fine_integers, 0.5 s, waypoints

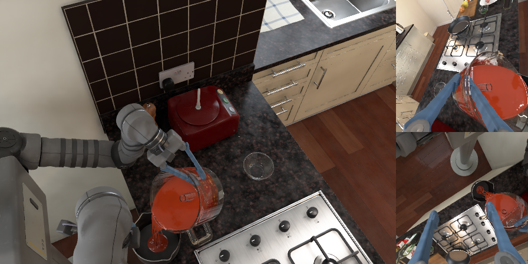R 337 -214 426, 0 0 -100, 28 96 0, 124. L 574 -25 312, 55 -50 -66, -83 -24 -51, 7. Camera 404 -459 1248, 19 52 -83, 95 -31 3
33721,-21400,42606,4395,31087,29,12400,57385,-2501,31160,-21074,19343,-12844,724

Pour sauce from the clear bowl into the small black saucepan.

33660,-21417,42618,4394,31081,30,12400,56540,-2757,32024,-19822,19285,-12793,0
